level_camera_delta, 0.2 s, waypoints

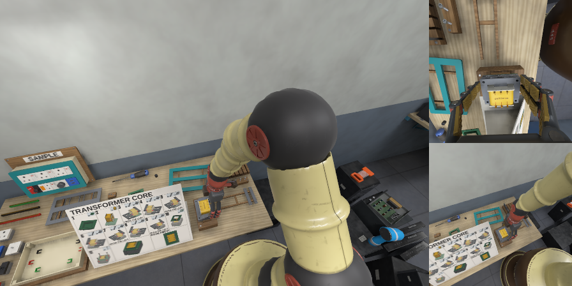R -18 813 331, -13 99 -4, 25 -1 -97, 96. Base. Camera 1674, 0 75 66, 100 0 0

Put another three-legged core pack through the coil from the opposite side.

R497499500500500501496 B501499500
